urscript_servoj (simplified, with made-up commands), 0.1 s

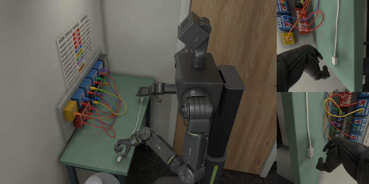R joints -40 13 16 124 -19 -40 -12, 303 -426 895, 13 -72 -68, 98 17 0, 12, tips 14 22 90, 15 57 92, 6 37 62, -8 33 55, -18 33 50. L joints -4 19 -45 114 -38 -66 2, 418 108 895, 45 57 -68, -79 62 0, 13, tips 14 -21 91, 14 -57 92, 5 -37 62, -8 -34 55, -18 -32 50. Torso joints 855. Base. Camera 282 982 1975, 3 -80 -60, -100 -3 0
right: servoj([-0.7018, 0.2214, 0.2777, 2.1634, -0.3334, -0.6898, -0.2182])
right: rq_move(216)
right: set_thumb([0.014, 0.022, 0.090])
right: set_index([0.015, 0.057, 0.092])
right: set_middle([0.006, 0.037, 0.062])
right: set_ring([-0.008, 0.033, 0.055])
right: set_little([-0.018, 0.033, 0.050])
left: servoj([-0.0679, 0.3313, -0.7867, 1.9847, -0.6614, -1.1444, 0.0324])
left: rq_move(213)
left: set_thumb([0.014, -0.021, 0.091])
left: set_index([0.014, -0.057, 0.092])
left: set_middle([0.005, -0.037, 0.062])
left: set_ring([-0.008, -0.034, 0.055])
left: set_little([-0.018, -0.032, 0.050])
set_torso([0.855])
set_base([0.000, 0.000, 0.0000])

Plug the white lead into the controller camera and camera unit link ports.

right: servoj([-0.6800, 0.2076, 0.2559, 2.0889, -0.3769, -0.6430, -0.1872])
right: rq_move(217)
right: set_middle([0.006, 0.037, 0.061])
right: set_ring([-0.008, 0.034, 0.055])
left: servoj([-0.0706, 0.3178, -0.7928, 1.9062, -0.6968, -1.0906, 0.0834])
left: rq_move(215)
left: set_thumb([0.014, -0.022, 0.091])
left: set_middle([0.006, -0.036, 0.062])
left: set_little([-0.017, -0.032, 0.050])
set_base([0.000, 0.000, 0.0001])
